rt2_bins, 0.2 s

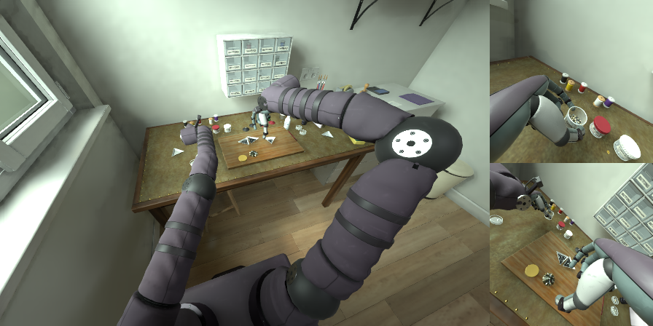R 630 -285 194, 0 -1 -100, 98 17 0, 39, tips 15 3 140, 15 81 141, 7 35 80, -9 32 70, -22 32 62. L 922 -45 68, 55 -62 -56, -74 -67 0, 22, tips 15 -14 140, 15 -64 140, 7 -37 66, -9 -35 58, -23 -35 52. Camera 50 -27 628, 67 -21 -71, -31 -95 0

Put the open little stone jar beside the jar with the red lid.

0 128 128 128 128 128 128 167 128 128 128 128 128 128 128 128 128 128 128 128 128 128 128 141 130 117 127 128 135 240 128 128 128 128 128 128 128 128 128 128 128 128 128 128 128
